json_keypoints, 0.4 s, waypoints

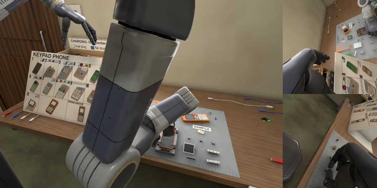R 272 -134 831, 0 0 -100, 0 100 0, 0, tips 18 36 106, 19 54 108, 6 44 67, -10 40 60, -21 39 54. L 429 196 1153, 0 0 -100, -42 91 0, 96, tips 15 12 123, 21 -106 124, 4 -106 125, -13 -107 122, -28 -104 102. Base. Camera -141 -245 1294, 83 25 -49, 29 -96 1
{"right": {"points": [272.0, -134.4, 951.4, 271.9, -144.3, 831.4, 271.9, -124.3, 831.4], "thumb": [17.6, 36.1, 106.1], "index": [19.0, 54.0, 107.6], "middle": [6.3, 44.0, 66.7], "ring": [-9.7, 40.1, 59.7], "little": [-21.1, 39.3, 53.6]}, "left": {"points": [429.1, 196.5, 1272.6, 404.4, 248.6, 1152.4, 453.5, 143.6, 1152.7], "thumb": [15.0, 12.0, 123.1], "index": [21.1, -105.7, 124.2], "middle": [4.0, -106.2, 125.3], "ring": [-12.5, -106.9, 121.6], "little": [-28.2, -104.4, 102.2]}, "base": [0.0, 0.0, 0.000]}

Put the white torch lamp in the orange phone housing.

{"right": {"points": [298.7, -154.9, 985.4, 298.2, -165.1, 865.5, 298.7, -145.1, 865.4], "thumb": [17.5, 40.1, 104.5], "index": [19.9, 51.1, 106.5], "middle": [6.3, 45.0, 64.6], "ring": [-9.7, 41.5, 57.3], "little": [-21.1, 40.8, 52.3]}, "left": {"points": [428.7, 196.7, 1272.6, 404.2, 249.0, 1152.5, 453.3, 143.9, 1152.7]}, "base": [-0.2, -0.1, 0.000]}
